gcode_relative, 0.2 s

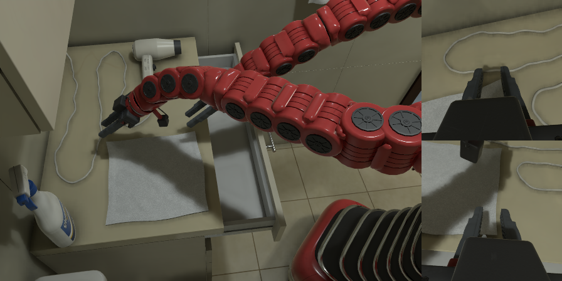R 673 276 219, 50 54 -68, 73 -68 0, 26. L 835 447 219, 58 44 -68, 60 -80 0, 26. Camera 249 731 992, 35 -45 -82, -79 -61 0

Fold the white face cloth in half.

T1 G91 G1 X-0.1 Y0.9 Z-14.1
T2 G91 G1 X-0.4 Y0.3 Z-13.4
